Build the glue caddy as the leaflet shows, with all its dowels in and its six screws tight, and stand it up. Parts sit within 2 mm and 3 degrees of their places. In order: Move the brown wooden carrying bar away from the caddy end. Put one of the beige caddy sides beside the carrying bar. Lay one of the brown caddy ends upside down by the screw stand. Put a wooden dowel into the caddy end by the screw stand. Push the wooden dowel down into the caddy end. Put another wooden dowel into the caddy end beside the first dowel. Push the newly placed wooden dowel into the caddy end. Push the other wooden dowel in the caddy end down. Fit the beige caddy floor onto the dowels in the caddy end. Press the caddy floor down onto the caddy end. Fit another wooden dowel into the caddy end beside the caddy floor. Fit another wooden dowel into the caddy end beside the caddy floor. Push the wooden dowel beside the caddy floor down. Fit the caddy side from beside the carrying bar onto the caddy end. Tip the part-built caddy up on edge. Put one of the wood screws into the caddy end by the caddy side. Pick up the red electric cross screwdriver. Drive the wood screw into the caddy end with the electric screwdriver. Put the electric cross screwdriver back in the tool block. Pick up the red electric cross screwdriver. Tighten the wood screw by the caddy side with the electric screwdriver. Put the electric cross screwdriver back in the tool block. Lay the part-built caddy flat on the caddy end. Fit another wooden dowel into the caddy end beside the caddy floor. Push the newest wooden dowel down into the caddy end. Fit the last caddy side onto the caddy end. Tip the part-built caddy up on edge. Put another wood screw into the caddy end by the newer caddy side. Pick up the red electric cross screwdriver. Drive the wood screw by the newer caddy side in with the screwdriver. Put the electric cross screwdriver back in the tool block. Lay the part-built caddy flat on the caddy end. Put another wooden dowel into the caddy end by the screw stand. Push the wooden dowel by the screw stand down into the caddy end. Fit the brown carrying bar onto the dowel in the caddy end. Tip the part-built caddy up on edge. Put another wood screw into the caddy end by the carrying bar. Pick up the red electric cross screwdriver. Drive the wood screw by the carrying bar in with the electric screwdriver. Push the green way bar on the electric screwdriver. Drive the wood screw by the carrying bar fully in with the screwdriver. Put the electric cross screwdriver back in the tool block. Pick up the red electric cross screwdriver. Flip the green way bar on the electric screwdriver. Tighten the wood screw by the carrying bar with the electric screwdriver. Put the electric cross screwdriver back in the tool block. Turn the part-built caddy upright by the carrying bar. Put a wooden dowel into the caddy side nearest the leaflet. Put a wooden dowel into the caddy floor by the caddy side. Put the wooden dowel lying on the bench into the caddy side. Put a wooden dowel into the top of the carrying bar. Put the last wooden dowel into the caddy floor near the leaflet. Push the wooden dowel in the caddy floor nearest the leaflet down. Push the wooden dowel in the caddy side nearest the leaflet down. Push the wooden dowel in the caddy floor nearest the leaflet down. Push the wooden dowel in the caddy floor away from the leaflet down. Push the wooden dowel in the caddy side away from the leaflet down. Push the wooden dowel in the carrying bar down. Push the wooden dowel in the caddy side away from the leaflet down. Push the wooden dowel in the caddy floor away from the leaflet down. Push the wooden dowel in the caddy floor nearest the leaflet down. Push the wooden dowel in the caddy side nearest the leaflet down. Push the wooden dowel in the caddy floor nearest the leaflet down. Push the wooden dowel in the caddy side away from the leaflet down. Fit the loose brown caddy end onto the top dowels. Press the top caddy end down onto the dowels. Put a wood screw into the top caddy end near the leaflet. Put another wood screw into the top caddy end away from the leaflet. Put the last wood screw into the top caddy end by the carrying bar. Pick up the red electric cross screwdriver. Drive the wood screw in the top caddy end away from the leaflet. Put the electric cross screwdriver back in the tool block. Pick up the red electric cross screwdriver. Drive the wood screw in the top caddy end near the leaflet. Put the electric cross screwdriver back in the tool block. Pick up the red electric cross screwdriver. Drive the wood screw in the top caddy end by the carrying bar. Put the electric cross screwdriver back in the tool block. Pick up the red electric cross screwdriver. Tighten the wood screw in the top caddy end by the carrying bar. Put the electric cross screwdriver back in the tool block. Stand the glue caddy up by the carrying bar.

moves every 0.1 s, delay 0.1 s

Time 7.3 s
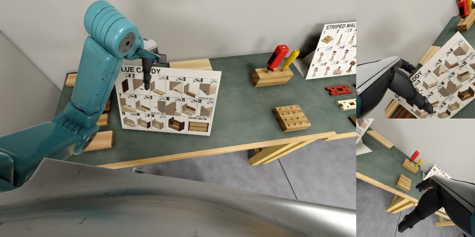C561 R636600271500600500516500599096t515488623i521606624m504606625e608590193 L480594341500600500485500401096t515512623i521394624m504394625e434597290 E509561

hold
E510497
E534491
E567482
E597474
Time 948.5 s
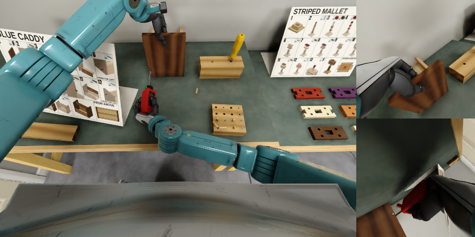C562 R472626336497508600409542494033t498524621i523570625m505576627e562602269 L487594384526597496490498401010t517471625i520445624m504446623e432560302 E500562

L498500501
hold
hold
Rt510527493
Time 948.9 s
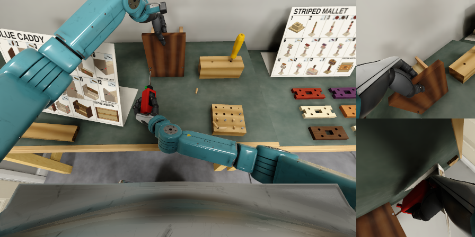C562 R473627334496508600409542493033t498524621i523570625m505576627e564602268 L487595382526597497492499400010t517470625i520444624m504446623e432561299 E500562

hold
hold
R499500501
R498501501
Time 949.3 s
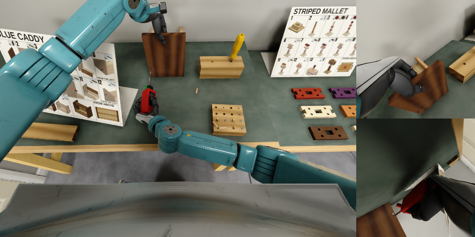C562 R473627334496508600409542493033t499524622i523570625m505576627e564602268 L487595382526597497492499400010t517470625i520444624m504445623e432561299 E500562

R498500503499500500500
R498500504498500500500t510528493 Lt498452473
R498500505498501500500
R498501505
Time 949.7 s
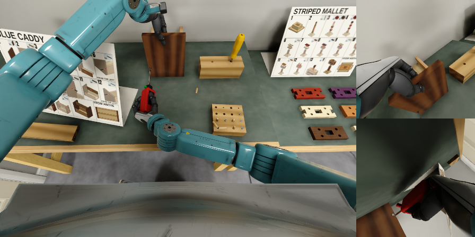C562 R472627335496510599409542492033t499524622i523570625m505576627e563602269 L487595382526597497492499400010t517470625i520444624m504445623e432561299 E500562

R499501504499500500500
R499501503499500500500
R499501502
R499500501499500500500
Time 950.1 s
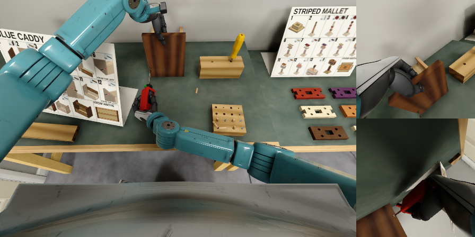C562 R472628337497511599409542493033t500524622i523570625m505576627e561601270 L487595382526597497492499400010t517470625i520444624m504445623e432561299 E500562

hold
hold
Rt511528492
hold
hold
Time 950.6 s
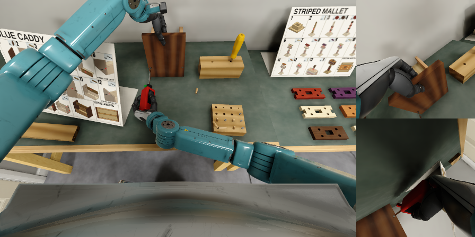C562 R472628337497512599409542492033t500524622i523570625m505576627e561601270 L487595382526597497492499400010t517470625i520444624m504445623e432561299 E500562

R499499502
R499499504
R500499504
R500499503
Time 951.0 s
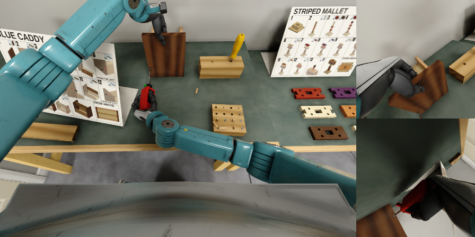C562 R471628338497512599409542492034t501524622i523570625m505575627e561601271 L487595382526597497492499400010t517470625i520444624m504445623e432561299 E500562

hold
hold
hold
hold
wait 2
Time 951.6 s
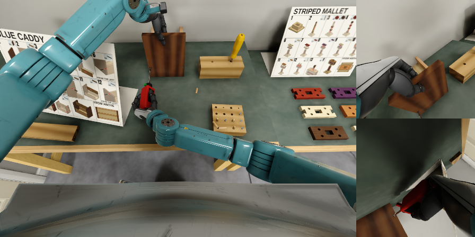C562 R471628338497512599409542492034t501524622i523570625m505575627e561600271 L487595382526597497492499400010t517470625i520444624m504445623e432561299 E500562

R500501500 Lt497452473i498529483
hold
hold
hold
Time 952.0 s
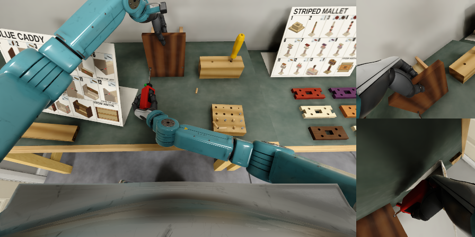C562 R471628338497512599409542492034t501524622i523570625m505575627e561600271 L487595382526596497492499400010t517470625i521444624m504445623e432561299 E500562

R500499502t512540484i497474490m500482494
R500498503t512543482i497472489m500481494
R500498504
R500498505t514543482i498471489
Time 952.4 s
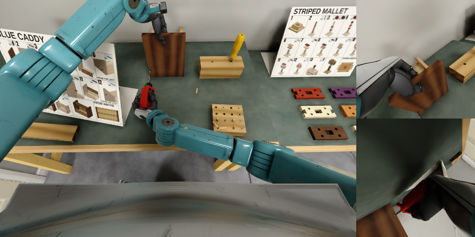C562 R471628339497512599409542492033t499525622i522570625m506576626e561600271 L487595382526597497492499400010t517470625i521444624m504445623e432561299 E500562

R501498506
R502498508
R503498510
R503498511
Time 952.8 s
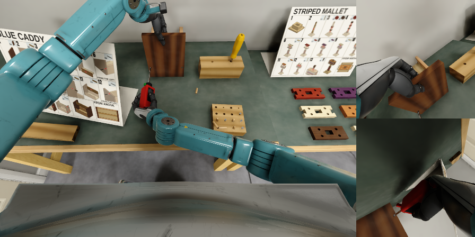C562 R471627341498512599409541493032t499525621i524569625m506576626e559599272 L487594383526597496491499400010t517470625i521444624m504445623e431561302 E500562

hold
R502498509t517541482i496473489m498480493
R502498509501501500500
R502498509
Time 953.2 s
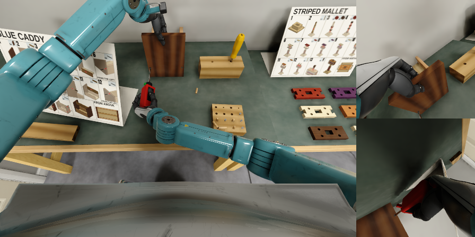C562 R471627341498513599409542493031t498526621i525569625m507576627e560599273 L487594383526597496491499400011t516470625i521444624m504445623e431561302 E500562

hold
R503498510t518541483i493475490m498479493
hold
R503498512t519541483i495473490
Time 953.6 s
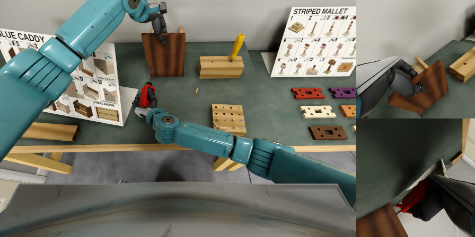C562 R471627341498513599410542493031t498526621i524569625m507576626e559599273 L487594383526597496491499400010t516470625i521444624m504445623e431561302 E500562

R503496513t521542482i497472489m498479492
R503496514
R503496515
R503496516 L500501502
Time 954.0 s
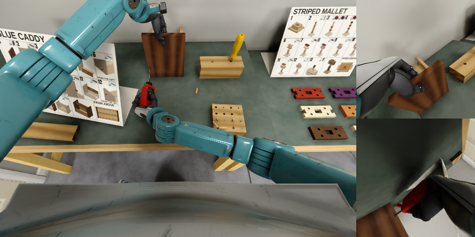C562 R471627342498513599410543492032t498525621i520570625m505576626e559599274 L486594383526597497491499400011t516470625i521444624m504445623e431561302 E500562

R503497517
hold
R504497517
hold
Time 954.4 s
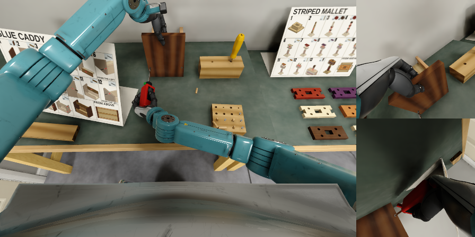C562 R471627342498513599410543492032t498525621i519570625m505575626e559599274 L486594384526597497491499400011t516470625i521444624m504445623e431561302 E500562

hold
hold
hold
hold
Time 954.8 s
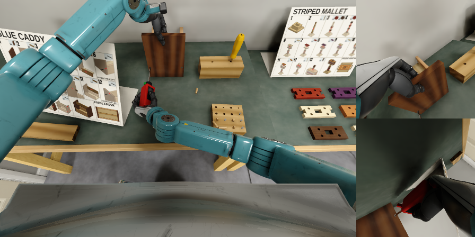C562 R471627342498513599410543492032t498525621i519570625m505575626e559599274 L487594384526597497491499400011t516470625i521444624m504445623e431561302 E500562

hold
hold
hold
hold
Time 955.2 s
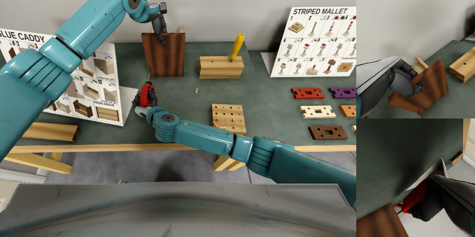C562 R471627342498513599410543492032t498525621i519570625m505575626e559598274 L487594383526597497491499400011t516470625i521444624m504445623e431561302 E500562

Lt498453474
hold
hold
hold
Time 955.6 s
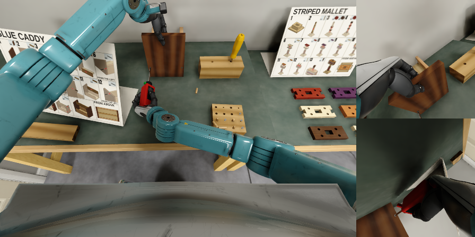C562 R471627343498513599410543492032t498525621i519570625m505575626e559598274 L487594383526597497491499400011t516470625i521444624m504445623e431561302 E500562

hold
hold
hold
hold
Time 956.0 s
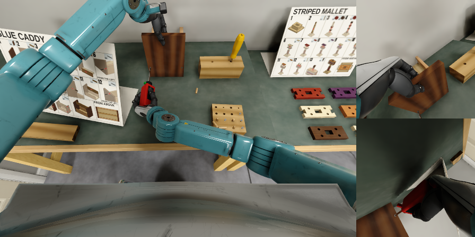C562 R471627343498513599410543492032t498525621i519570625m505575626e559598274 L487594383526597497491499400011t516470625i521444624m504445623e431561302 E500562

hold
hold
hold
hold
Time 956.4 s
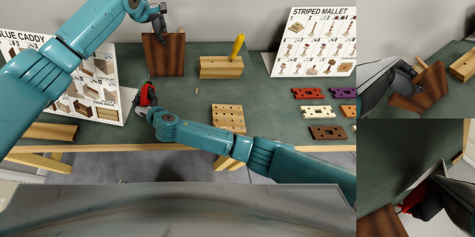C562 R471627343498513599410543492032t498525621i519570625m505575626e559598274 L487594383526597497491499400011t516470625i521444624m504445623e431561302 E500562

hold
hold
hold
hold
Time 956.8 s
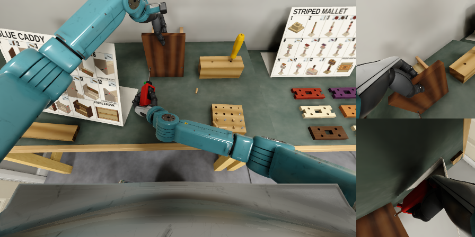C562 R471627343498513599410543492032t498525621i519570625m505575626e559598274 L487594383526597497491499400011t516470625i521444624m504445623e431561302 E500562

hold
hold
hold
hold
